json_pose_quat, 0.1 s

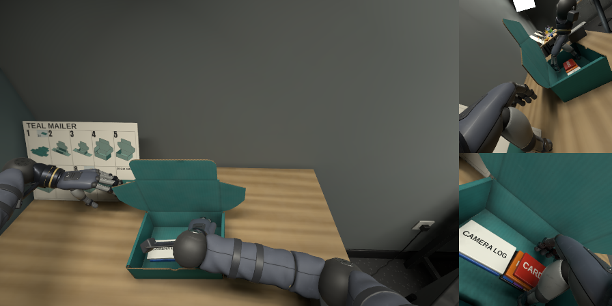R 443 105 898, 0 0 -100, 100 2 0, 88, tips 15 -5 124, 21 98 125, 4 98 125, -12 98 122, -27 98 106. L 539 402 983, 7 -37 -93, -18 91 -37, 80, tips 15 1 124, 21 -94 125, 4 -94 125, -12 -95 122, -28 -96 106. Base. Camera 135 3 1522, 77 2 -64, 3 -100 0
{"right": {"position": [0.443, 0.105, 0.898], "rotation": [0.001, 0.698, 0.716, -0.001], "gripper": 0.088, "thumb": [0.015, -0.005, 0.124], "index": [0.021, 0.098, 0.125], "middle": [0.004, 0.098, 0.125], "ring": [-0.012, 0.098, 0.122], "little": [-0.027, 0.098, 0.106]}, "left": {"position": [0.539, 0.402, 0.983], "rotation": [0.018, -0.097, 0.977, -0.189], "gripper": 0.080, "thumb": [0.015, 0.001, 0.124], "index": [0.021, -0.094, 0.125], "middle": [0.004, -0.094, 0.125], "ring": [-0.012, -0.095, 0.122], "little": [-0.028, -0.096, 0.106]}, "base": [0.000, 0.000, 0.000]}

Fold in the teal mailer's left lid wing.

{"right": {"position": [0.442, 0.106, 0.893], "thumb": [0.015, -0.006, 0.124], "little": [-0.028, 0.098, 0.106]}, "left": {"position": [0.539, 0.395, 0.982], "middle": [0.004, -0.095, 0.125], "ring": [-0.012, -0.094, 0.121]}}
